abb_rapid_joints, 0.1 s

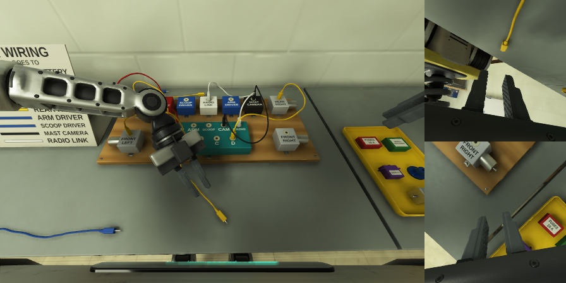R joints 87 93 -76 111 -75 87 143, 363 -395 202, 16 25 -95, 84 -54 0, 21. L joints 91 37 -114 113 139 -56 88, 248 28 94, -61 -49 -62, 63 -77 0, 22. Torso joints 445. Base. Head 0 53. Camera 114 0 449, 60 0 -80, 0 -100 0
T_ROB_R: MoveAbsJ [87.4,92.8,-75.5,111.2,-74.6,87.1,142.6], vmax, fine, tool0;
T_ROB_R: g_MoveTo 21.0;
T_ROB_L: MoveAbsJ [91.3,36.9,-114.5,113.3,138.6,-55.7,88.1], vmax, fine, tool0;
T_ROB_L: g_MoveTo 22.0;
Set_torso [445.1];
Set_base [0.0,0.0,0.0];
Set_head [0.0,53.2];

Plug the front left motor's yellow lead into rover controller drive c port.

T_ROB_R: MoveAbsJ [87.4,92.9,-75.6,111.2,-74.7,87.0,142.6], vmax, fine, tool0;
T_ROB_L: MoveAbsJ [84.6,35.8,-114.9,110.1,138.8,-51.3,85.0], vmax, fine, tool0;
Set_base [0.1,0.1,0.0];
